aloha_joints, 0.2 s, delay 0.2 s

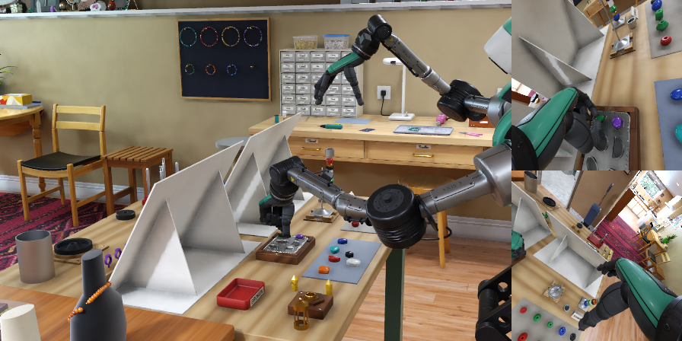R joints 88 55 -44 99 -113 100 -148, 538 -286 327, 0 0 -100, 100 0 0, 96, tips 15 -12 123, 21 106 124, 4 106 125, -13 107 122, -28 104 102. L joints 68 18 -58 67 69 -62 -22, 615 1 28, 1 0 -100, -53 85 -1, 0, tips 17 -34 107, 18 -56 109, 6 -43 74, -10 -40 66, -21 -39 60. Torso joints 256. Base. Camera 149 1463 583, 33 -91 -24, -94 -34 -3
[1.182, 0.318, -1.012, 1.175, 1.206, -1.088, -0.375, 0.00, 0.017, -0.034, 0.107, 0.018, -0.056, 0.109, 0.006, -0.043, 0.074, -0.010, -0.040, 0.066, -0.021, -0.039, 0.060, 1.539, 0.952, -0.760, 1.735, -1.980, 1.751, -2.579, 1.00, 0.015, -0.012, 0.123, 0.021, 0.106, 0.124, 0.004, 0.106, 0.125, -0.013, 0.107, 0.122, -0.028, 0.104, 0.102, 0.256, 0.000, 0.000, 0.000]

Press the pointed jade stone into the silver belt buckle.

[1.193, 0.320, -1.009, 1.186, 1.206, -1.112, -0.362, 0.00, 0.018, -0.037, 0.105, 0.020, -0.051, 0.106, 0.006, -0.043, 0.071, -0.010, -0.040, 0.063, -0.020, -0.039, 0.057, 1.539, 0.954, -0.759, 1.738, -1.979, 1.752, -2.578, 1.00, 0.015, -0.012, 0.123, 0.021, 0.106, 0.124, 0.004, 0.106, 0.125, -0.013, 0.107, 0.122, -0.028, 0.104, 0.102, 0.255, 0.000, 0.000, 0.000]
